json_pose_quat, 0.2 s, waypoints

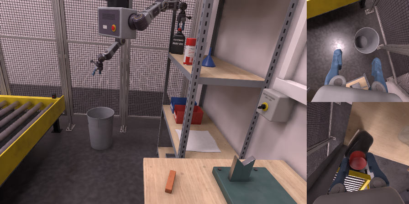R 515 -247 1454, 1 0 -100, -15 -99 0, 38. L 9 334 970, -8 37 -93, 98 20 0, 72. Base. Camera -973 -1262 1468, 71 59 -39, 67 -74 8
{"right": {"position": [0.515, -0.247, 1.454], "rotation": [0.001, -0.997, 0.075, -0.003], "gripper": 0.038}, "left": {"position": [0.009, 0.334, 0.970], "rotation": [0.150, -0.622, -0.759, -0.122], "gripper": 0.072}, "base": [0.000, 0.000, 0.000]}

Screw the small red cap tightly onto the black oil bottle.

{"right": {"position": [0.515, -0.246, 1.453], "rotation": [-0.003, -0.984, 0.179, 0.000], "gripper": 0.033}}
